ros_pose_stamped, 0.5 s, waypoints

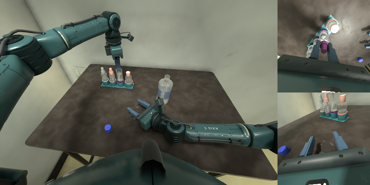R 424 53 34, 63 75 -21, 76 -65 0, 56. L 603 161 128, 0 0 -100, -91 -41 0, 22. Base. Head 5 45. Camera 110 7 440, 70 6 -71, 9 -100 0
right_pose: {position: {x: 0.4239, y: 0.0526, z: 0.0342}, orientation: {x: -0.705, y: -0.328, z: -0.571, w: 0.264}}
right_gripper: {position: 0.0562}
left_pose: {position: {x: 0.6025, y: 0.1607, z: 0.1278}, orientation: {x: -0.840, y: 0.543, z: -0.003, w: 0.000}}
left_gripper: {position: 0.0223}
base: {forward: 0.0000, left: 0.0000, turn_left: 0.000}
head: {pan: 0.088, tilt: 0.786}

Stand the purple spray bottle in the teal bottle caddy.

left_pose: {position: {x: 0.6033, y: 0.1606, z: 0.1175}, orientation: {x: -0.840, y: 0.543, z: -0.002, w: 0.000}}
left_gripper: {position: 0.0000}
